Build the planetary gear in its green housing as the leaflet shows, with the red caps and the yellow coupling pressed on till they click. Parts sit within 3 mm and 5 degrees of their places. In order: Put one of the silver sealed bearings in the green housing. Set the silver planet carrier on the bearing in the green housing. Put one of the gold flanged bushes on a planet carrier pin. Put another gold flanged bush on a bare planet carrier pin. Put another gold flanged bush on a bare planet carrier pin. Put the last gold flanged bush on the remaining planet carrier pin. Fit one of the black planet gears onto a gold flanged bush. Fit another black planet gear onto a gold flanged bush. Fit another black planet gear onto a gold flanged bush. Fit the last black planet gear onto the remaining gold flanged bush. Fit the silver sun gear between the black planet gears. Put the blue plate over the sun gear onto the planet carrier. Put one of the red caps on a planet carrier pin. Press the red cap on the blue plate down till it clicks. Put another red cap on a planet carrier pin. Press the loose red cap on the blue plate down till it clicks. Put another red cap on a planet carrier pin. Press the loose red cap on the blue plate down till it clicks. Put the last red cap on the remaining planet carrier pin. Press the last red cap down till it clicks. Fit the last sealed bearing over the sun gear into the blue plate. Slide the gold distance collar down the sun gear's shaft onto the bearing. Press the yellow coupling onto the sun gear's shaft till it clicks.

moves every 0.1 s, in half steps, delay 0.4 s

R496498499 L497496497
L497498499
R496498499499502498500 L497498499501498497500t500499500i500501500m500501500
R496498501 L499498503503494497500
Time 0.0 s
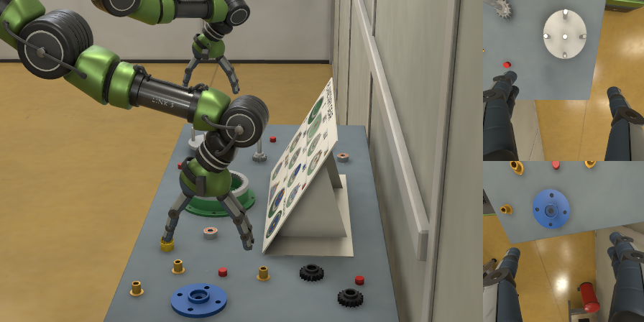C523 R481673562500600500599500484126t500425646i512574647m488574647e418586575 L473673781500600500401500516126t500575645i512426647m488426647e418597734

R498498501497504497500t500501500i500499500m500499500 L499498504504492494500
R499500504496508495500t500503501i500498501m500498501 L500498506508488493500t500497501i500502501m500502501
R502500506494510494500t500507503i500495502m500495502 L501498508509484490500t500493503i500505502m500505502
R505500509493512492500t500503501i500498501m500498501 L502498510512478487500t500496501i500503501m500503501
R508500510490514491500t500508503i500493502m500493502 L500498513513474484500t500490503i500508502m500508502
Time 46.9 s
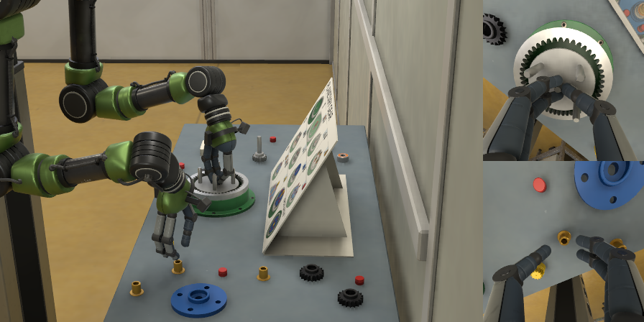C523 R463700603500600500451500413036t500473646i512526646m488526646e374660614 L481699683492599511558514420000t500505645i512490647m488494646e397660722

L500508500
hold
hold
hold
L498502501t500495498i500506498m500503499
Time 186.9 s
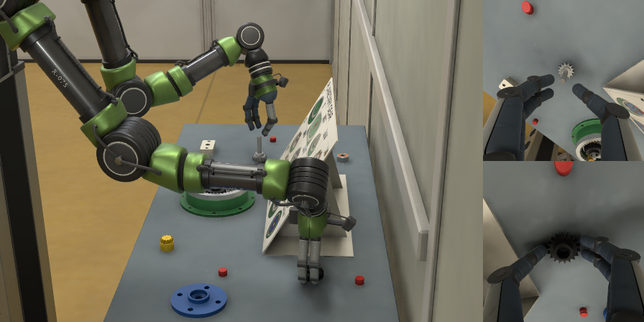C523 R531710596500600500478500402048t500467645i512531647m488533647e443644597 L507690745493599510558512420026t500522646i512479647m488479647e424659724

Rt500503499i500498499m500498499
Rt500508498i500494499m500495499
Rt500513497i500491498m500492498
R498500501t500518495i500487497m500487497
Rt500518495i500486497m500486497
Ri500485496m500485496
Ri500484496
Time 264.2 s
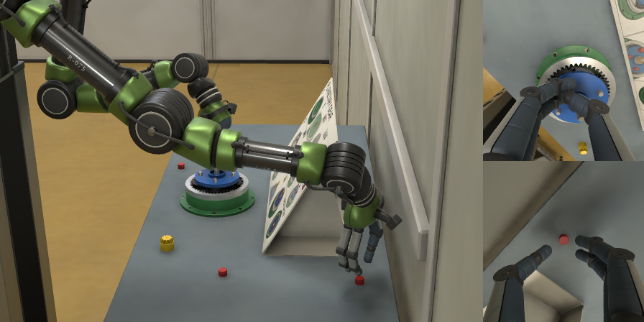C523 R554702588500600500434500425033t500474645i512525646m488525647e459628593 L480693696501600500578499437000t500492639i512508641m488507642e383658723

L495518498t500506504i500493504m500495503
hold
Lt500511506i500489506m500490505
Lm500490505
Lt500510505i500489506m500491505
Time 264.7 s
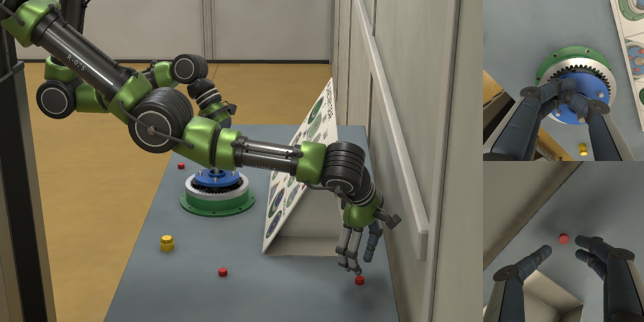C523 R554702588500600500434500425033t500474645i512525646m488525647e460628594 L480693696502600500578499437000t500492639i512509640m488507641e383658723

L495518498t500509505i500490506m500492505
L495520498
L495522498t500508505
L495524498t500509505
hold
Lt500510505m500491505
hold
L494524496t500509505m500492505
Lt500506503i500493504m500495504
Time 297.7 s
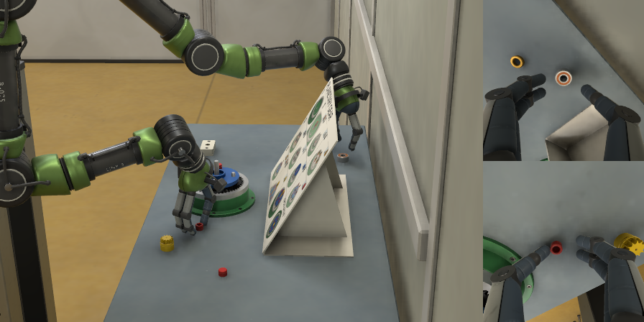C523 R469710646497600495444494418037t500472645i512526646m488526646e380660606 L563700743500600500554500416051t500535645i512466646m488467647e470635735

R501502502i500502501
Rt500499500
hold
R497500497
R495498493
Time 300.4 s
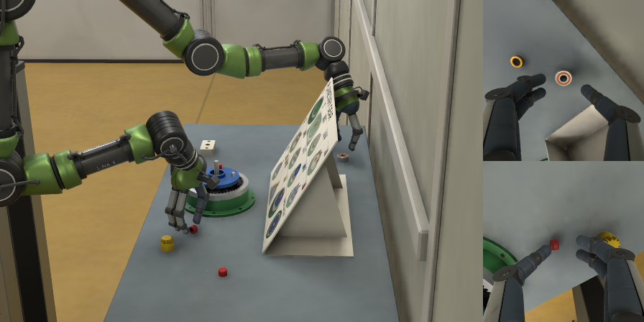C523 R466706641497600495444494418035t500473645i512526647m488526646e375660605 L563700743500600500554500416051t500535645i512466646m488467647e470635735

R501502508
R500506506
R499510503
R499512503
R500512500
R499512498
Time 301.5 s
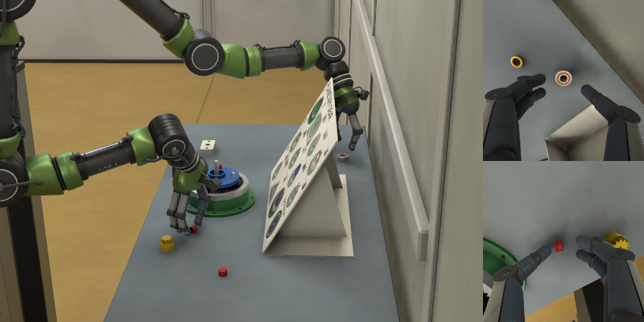C523 R467708642497600495444494418035t500473645i512526647m488526646e376660605 L563700743500600500554500416051t500535645i512466646m488467647e470635735

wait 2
R496498495
R495498491
R492496490
R491496488
R490492491
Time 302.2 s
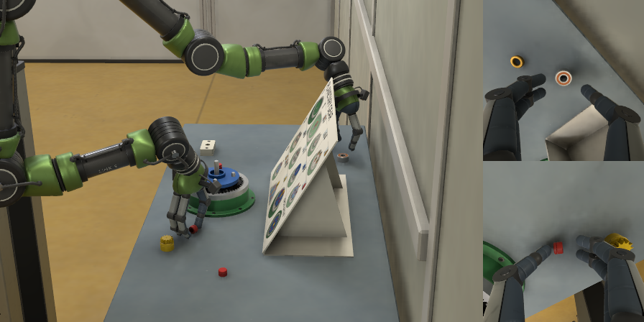C523 R467710642497600495444494418035t500473645i512526647m488526646e376660605 L563700743500600500554500416051t500535645i512466646m488467647e470635735

R490492491
R490490491
R492492490
R492492490
R492494490
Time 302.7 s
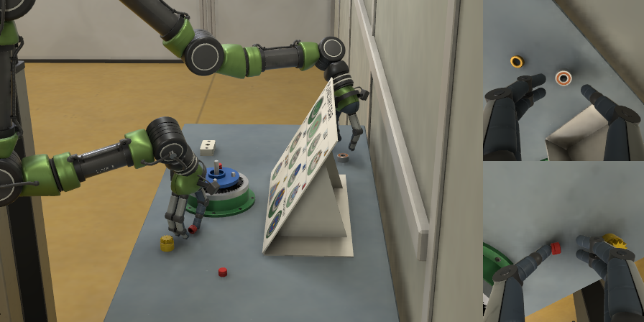C523 R466709640497600495444494418035t500473645i512526647m488526646e374660605 L563700743500600500554500416051t500535645i512466646m488467647e470635735

R492494490
R492496490
R495494493
R496492495
R497492497
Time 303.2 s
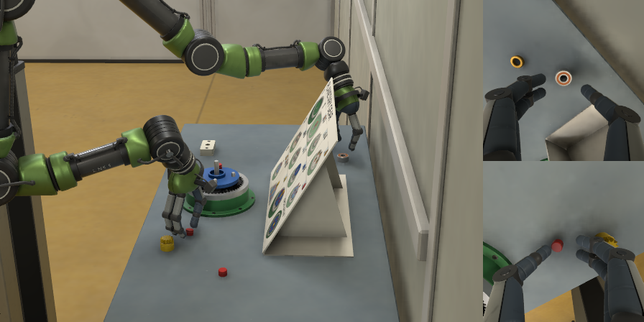C523 R464707639497600495444494418035t500473645i512526647m488526646e373659605 L563700743500600500554500416051t500535645i512466646m488467647e470635735

hold
hold
hold
R502498506
R507500512i500499500
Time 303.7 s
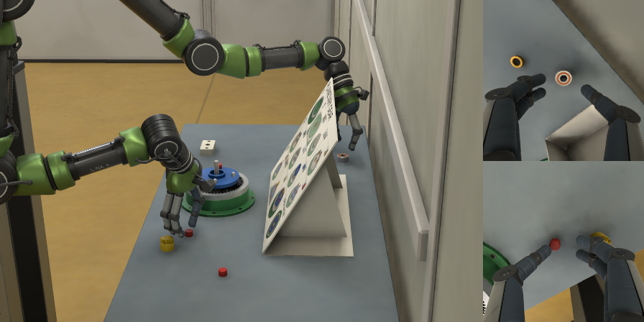C523 R464706638497600495444494418035t500473645i512526647m488526646e372659605 L563700743500600500555500416051t500535645i512466646m488467647e470635735

R512502517t500504499i500497499m500498500
R513504519t500503500i500496500
R509508514i500498500m500499500
R505512509t500506499i500495499m500495499
R501514502t500501500i500499500m500499500
R497514499t500505499i500495499m500496500
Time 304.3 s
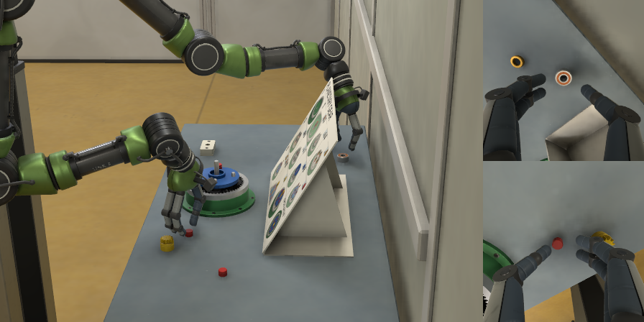C523 R465706640497600495444494418033t500475645i512525646m488525646e374660605 L563700743500600500555500416051t500535645i512466646m488467647e470635735

R497514499t500498501i500500501m500500501
R497512499
hold
R497504499i500501500
hold
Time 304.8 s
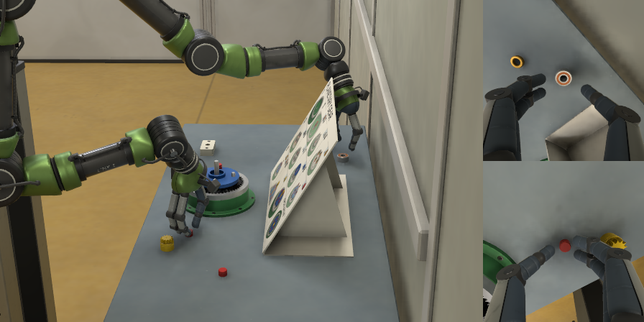C523 R466709641497600495444494418024t500480645i512520646m488522646e375660605 L563700743500600500554500416051t500535645i512466646m488467647e470635735

hold
Rt500504500i500495500m500496500
Rt500505500m500495500
Ri500495500m500495500
Rt500505500i500495500m500495500
Rt500505500i500495500m500495500
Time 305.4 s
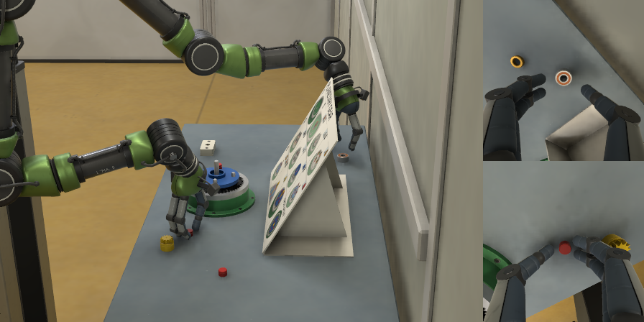C523 R466710641497600495444494418027t500478645i512522647m488522647e375660605 L563700743500600500555500416051t500535645i512466646m488467647e470635735

Rt500505500i500495500m500495500
Rt500506500i500495500m500495500
Rt500506500i500494500m500495500
Rt500502500i500499500m500499500
Rt500506497i500496498m500496498
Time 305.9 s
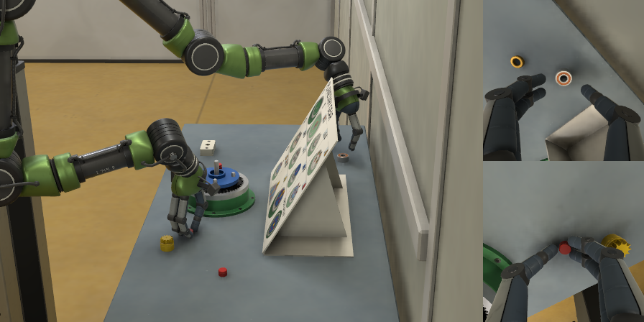C523 R466710641497600495444495418014t500483646i512514647m488515647e375660605 L563700743500600500555500416051t500535645i512466646m488467647e470635735

Rt500511495i500493496m500492496
Rt500514493i500490495m500490495
hold
Ri500490496m500490496
Rt500512495
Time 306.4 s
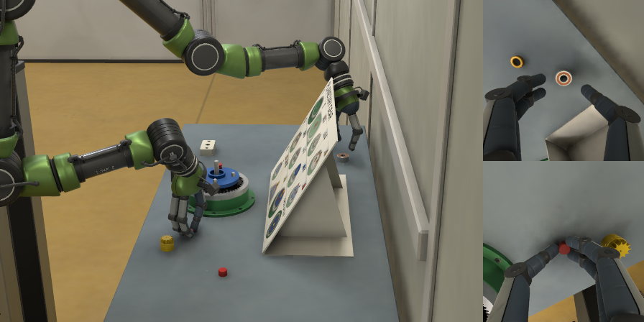C523 R466710641497600495444494418008t500486646i512511647m488512647e375660605 L563700743500600500555500416051t500535645i512466646m488467647e470635735

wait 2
R499490498
R499480498
R499462498
R498450501
R497436499
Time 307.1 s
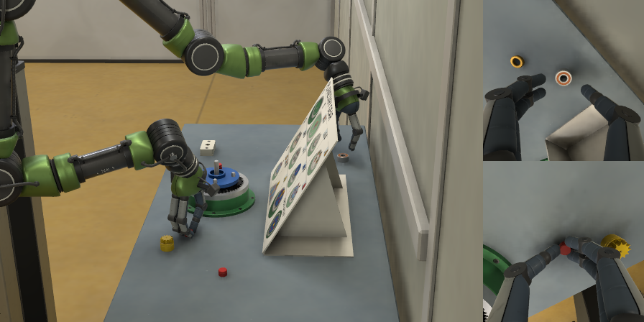C523 R466710641497600495444494418006t500487645i512511646m488512646e375660605 L563700743500600500554500416051t500535645i512466646m488467647e470635735

R497428499
R499422503
R502422510
R510430526501504502500
R518442543499506503500
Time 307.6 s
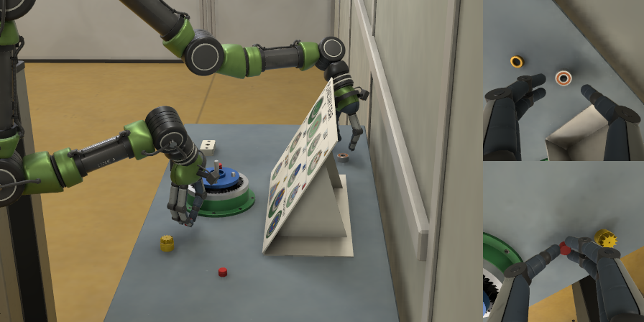C523 R466700641497600495444494418006t500488645i512511646m488512646e376660605 L563700743500600500555500416051t500535645i512466646m488467647e470635735

R523460558499508504500
R527476567498508505500
R529488574499510504500
R531496578499510504500
R529498574499510503500
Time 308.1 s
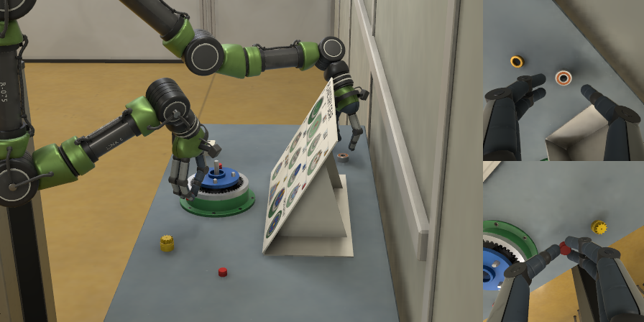C523 R468688645496600495442494419006t500488645i512511646m488512646e382661606 L563700743500600500555500416051t500535645i512466646m488467647e470635735

R527500569499508503500t500511496m500489496
R521500558499508503500
R518500549
R513500542501506502500
R514500538
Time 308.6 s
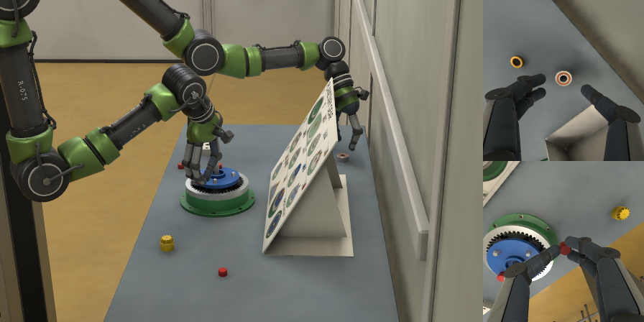C523 R474686660493600494437491423006t500488645i512511646m488512646e394661612 L563700743500600500554500416051t500535645i512466646m488467647e470635735

R513500536500506500500
R513502536
R512508532500504500500
R510514526501504502500
R505518515
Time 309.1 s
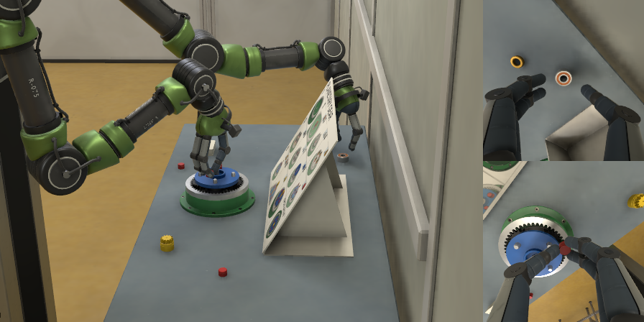C523 R478687670491599494434489426007t500487645i512510646m488511646e403660618 L563700743500600500554500416051t500535645i512466646m488467647e470635735

R500518506
R498512501
hold
hold
hold
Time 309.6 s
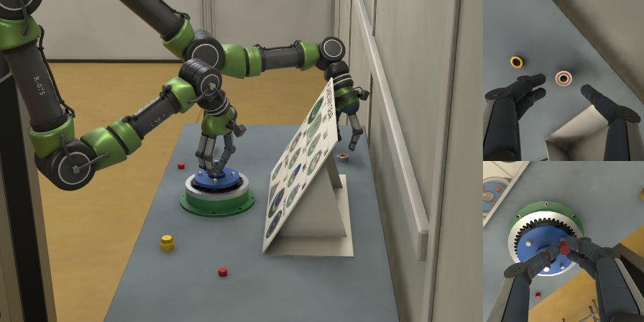C523 R480689675489599494432488427007t500487645i512510646m488511646e406659620 L563700743500600500555500416051t500535645i512466646m488467647e470635735

R497502499
R497506499
R497508497
R497508497503500501500
R497508497
R499508498
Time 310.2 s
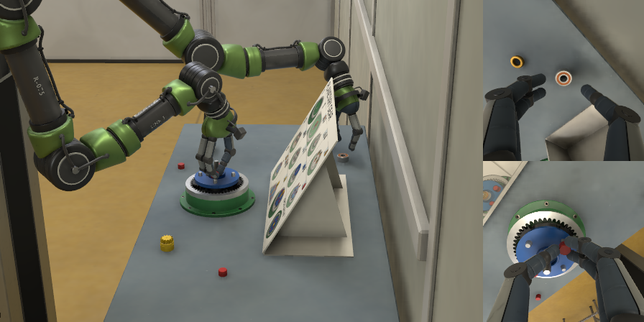C523 R480691675489599494432488427007t500487645i512510646m488511646e405659620 L563700743500600500554500416051t500535645i512466646m488467647e470635735

R497508499500500500500
R497508499
R497508499
R497506499
R497504499
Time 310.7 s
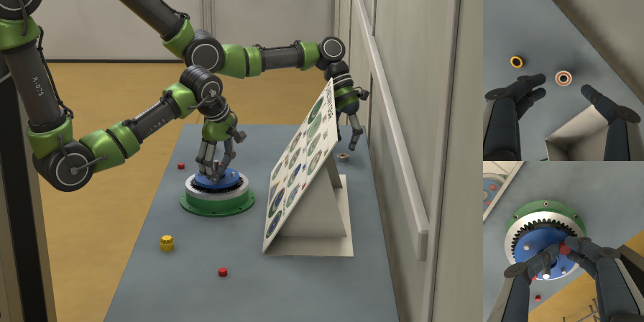C523 R480693675489599495432489427006t500487645i512510646m488511646e405659619 L563700743500600500554500416051t500535645i512466646m488467647e470635735

hold
hold
Rt500506498i500495498m500495498
Rt500499500i500499500m500499500
Rt500498500i500501500m500502500
Rt500497500i500503500m500503500
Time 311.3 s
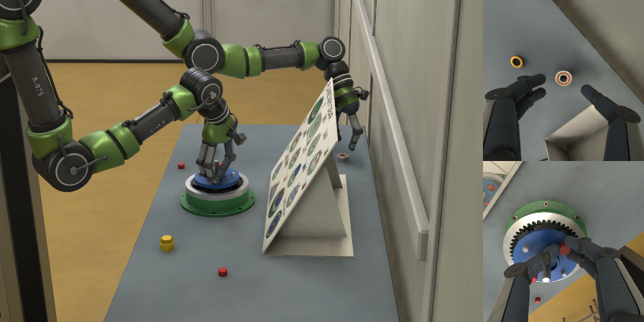C523 R480694675489599495432489427006t500487645i512510646m488511646e405659619 L563700743500600500554500416051t500535645i512466646m488467647e470635735

Rt500496500i500504500m500504500
Ri500504500m500504500
Rt500495501
Rt500495501
Rt500495501
Rt500494501
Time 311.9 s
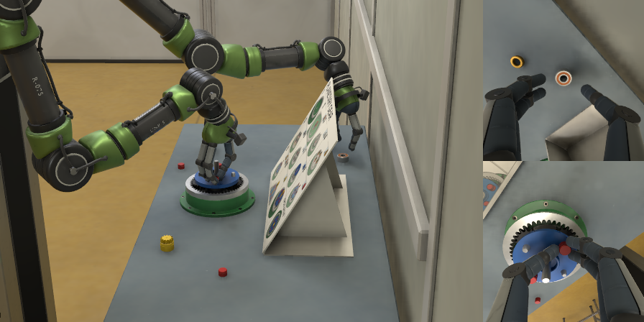C523 R480694675489599495432489427011t500486644i512513646m488514646e405659619 L563700743500600500554500416051t500535645i512466646m488467647e470635735

hold
Rt500494502
hold
Rt500494502
hold
R498494501
R498486501
R498478501
R497474499501500497500t500500501m500499500
R495478498502500495500t500505499i500497499m500497499
R494484494504500492500t500513495i500492497m500492497
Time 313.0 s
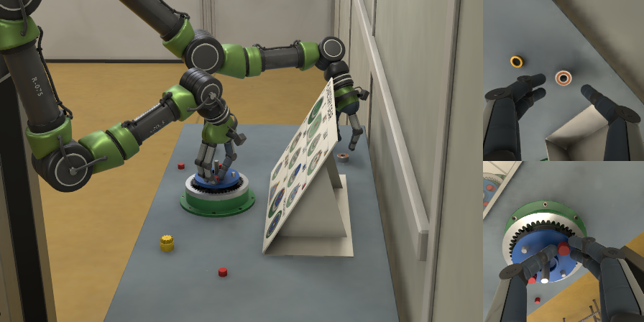C523 R480694675489599495432489427016t500482645i512516646m488517646e404659619 L563700743500600500554500416051t500535645i512466646m488467647e470635735

R491492493505500492500t500520491i500485494m500485494
R491494493505500490500t500501501i500499501m500499501
R493494492505500490500t500496503i500503502m500503502
R491496493505500490500t500501500i500499500m500499500
R493496492504500492500t500498501i500502501m500502501
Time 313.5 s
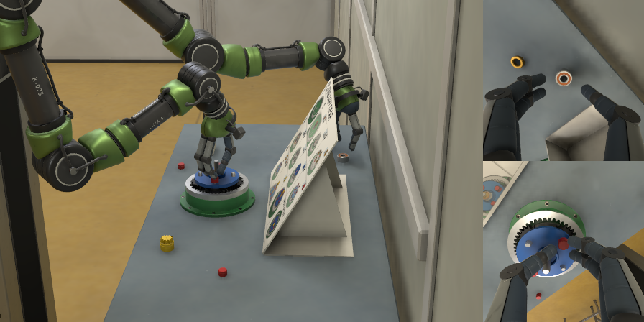C523 R480690675492600496432491427008t500487643i512511645m488512645e403660618 L563700743500600500555500416051t500535645i512466646m488467647e470635735

R494498494504500492500t500506498i500495499m500495499
R494498496t500511496i500491497m500491497
Rt500498501i500501501m500501501
Rt500503499i500497499m500497499
Rt500496504i500501503m500502503
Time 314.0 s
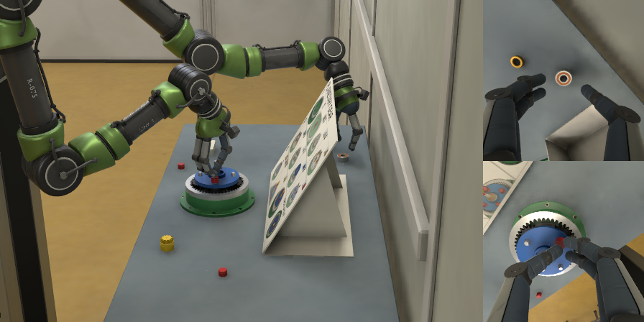C523 R479689674497600499432497427000t500491643i512508644m488509644e400660616 L563700743500600500554500416051t500535645i512466646m488467647e470635735

Ri500499502m500499502
Rt500499503i500499502m500499502
Rt500503501m500497500
Rt500507497i500494498m500495498
Rt500517490i500486493m500487493
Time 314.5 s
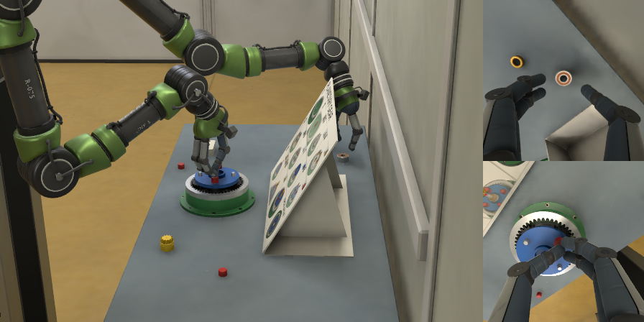C523 R478689674500600500432500427000t500492644i512506646m488507646e398660615 L563700743500600500554500416051t500535645i512466646m488467647e470635735

Rt500525483i500479488m500479488
Rt500526483i500478487m500478488
Rm500480489
Rt500521486
Ri500482489
R497500499
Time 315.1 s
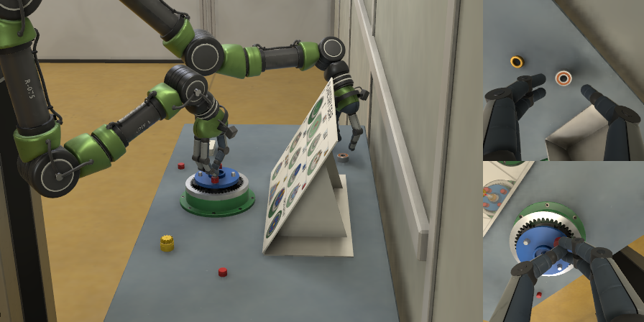C523 R478689674500600500432500427000t500499642i512501645m488501644e398660615 L563700743500600500554500416051t500535645i512466646m488467647e470635735

R497504499
R497506499
R497508499
R497508499
R497510499
R497510499
R497510499
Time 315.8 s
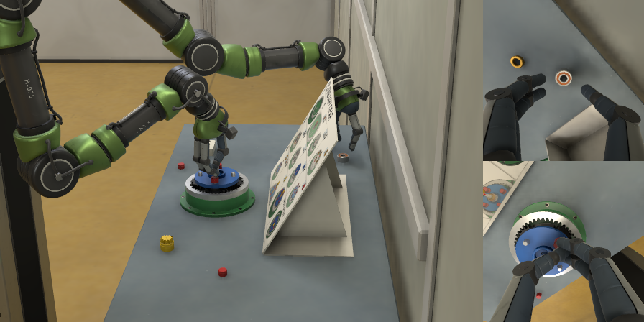C523 R478690674500600500432500427000t500501641i512499644m488499644e398660615 L563700743500600500554500416051t500535645i512466646m488467647e470635735

R497510497
R497512497
R497516497
R497518499i500483490
R497520499
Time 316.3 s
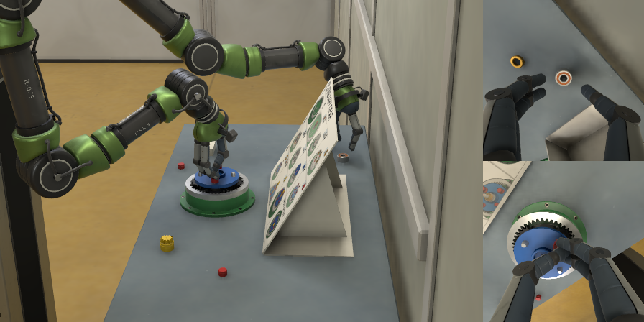C523 R478691674500600500432500427000t500501641i512499644m488499644e398660614 L563700743500600500554500416051t500535645i512466646m488467647e470635735

R497522499
R498524501i500484492
R498526501
R497528503t500519487
R498530505
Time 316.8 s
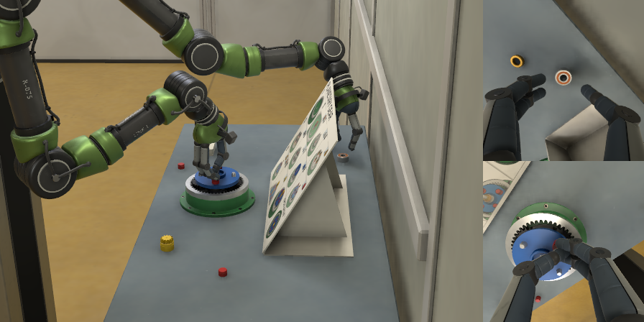C523 R478692673501600500431500427000t500501641i512497642m488499644e397661614 L563700742500600500554500416051t500535645i512466646m488467647e470635735

R498530505
Ri500486494
hold
R496528506
Rt500517489
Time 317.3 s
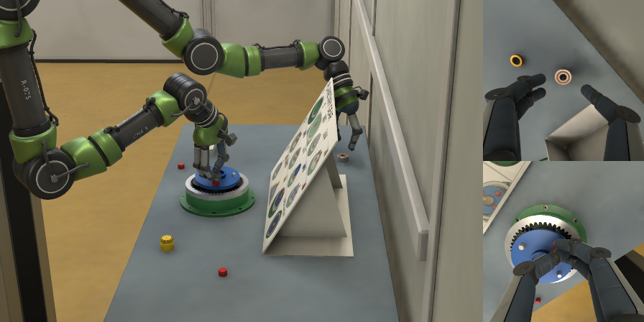C523 R478693673501600500431501427000t500503640i512496640m488499644e397661614 L563700742501600500554500416051t500535645i512466646m488467647e470635735

hold
hold
R496522506
R496516506
R496510506
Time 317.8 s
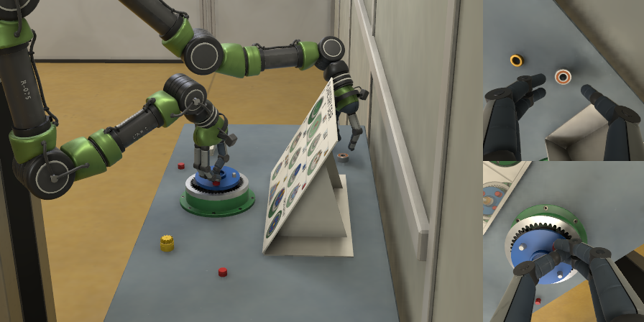C523 R479693673501600500431501427000t500503639i512496640m488499644e397661614 L563700742501600500554500416051t500535645i512466646m488467647e470635735

R496504506
R496500506
R495496504
R496492501
R496488501t500518488
R497484499
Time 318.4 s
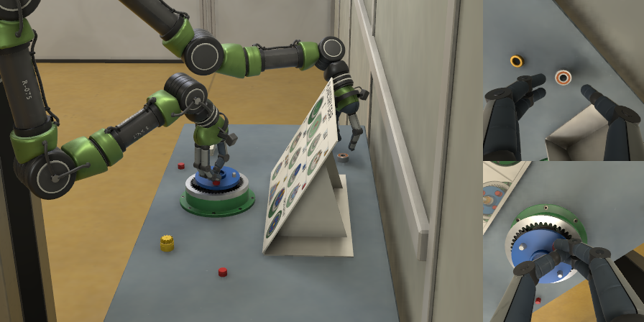C523 R479693673501600500431500427000t500503640i512495640m488499644e397661614 L563700743500600500555500416051t500535645i512466646m488467647e470635735

R497482497t500518488m500484491
R497486497t500510494i500495497m500492495
Rt500493501i500510502m500507500
Rt500481505i500519504m500518503
Rt500480505i500520504m500518503
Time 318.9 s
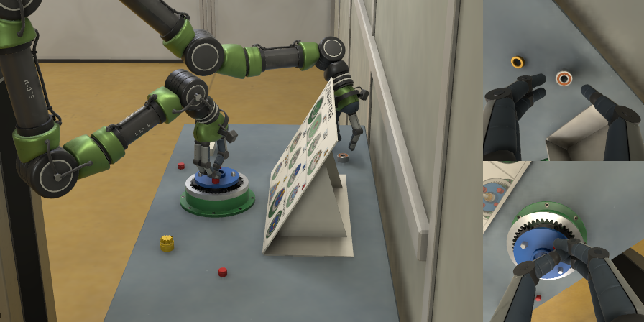C523 R478691674500600500432500427000t500502640i512495642m488498643e398661615 L563700743500600500555500416051t500535645i512466646m488467647e470635735

Ri500519505
hold
hold
hold
R501500502
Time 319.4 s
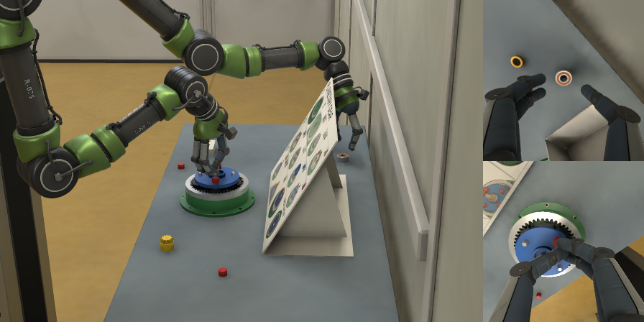C523 R478690673500600500432500427004t500489644i512508644m488513646e398660615 L563700743500600500554500416051t500535645i512466646m488467647e470635735

R506500504
R507500508
R507500508
hold
hold
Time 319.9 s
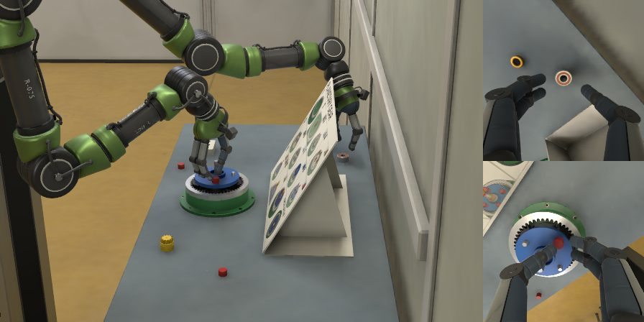C523 R478690674500600500432500427019t500481646i512518647m488518646e398660615 L563700743500600500554500416051t500535645i512466646m488467647e470635735

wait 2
R497506499
R497510499
R497516499
R500516500
R500514500
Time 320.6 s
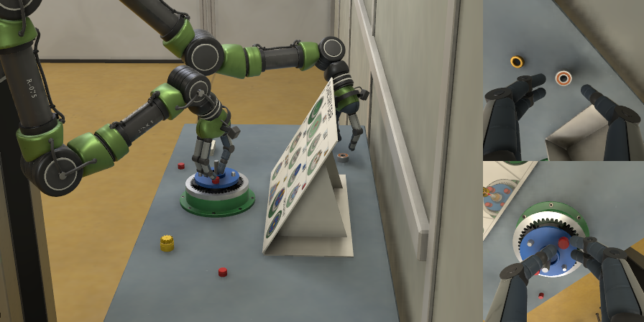C523 R480690675500600500432500427019t500481646i512518647m488518646e400660616 L563700743500600500554500416051t500535645i512466646m488467647e470635735

R500512500
R500508500
hold
hold
hold
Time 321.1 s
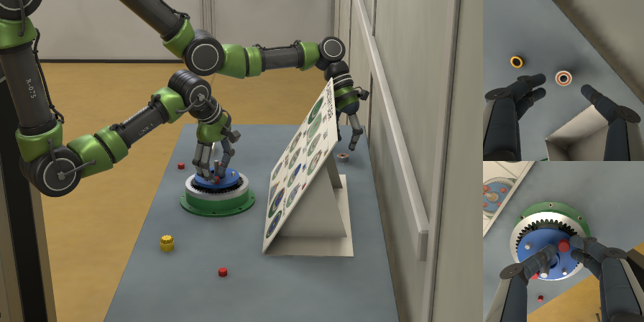C523 R480693675500600500432499427019t500481646i512518647m488518646e399660616 L563700743500600500554500416051t500535645i512466646m488467647e470635735

Rt500499500
hold
Rt500505500i500495500m500495500
Rt500505500
Ri500495500m500495500
Rt500505500i500495500m500495500
Rt500501500i500499500m500495500
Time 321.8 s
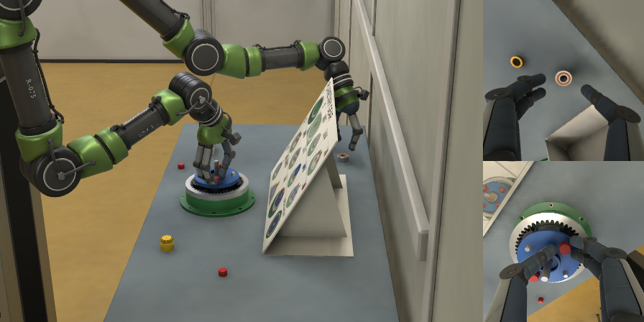C523 R480694675500600500432500427019t500481645i512518647m488518647e399660616 L563700743500600500554500416051t500535645i512466646m488467647e470635735

Rt500503499i500497499m500498499
Rt500505497i500495498m500496498
Rt500505498i500496498m500498498
Rt500506498i500495498m500496498
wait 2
R497496499
R497494497m500495499
R497492497
R497490497
Rt500506498
hold
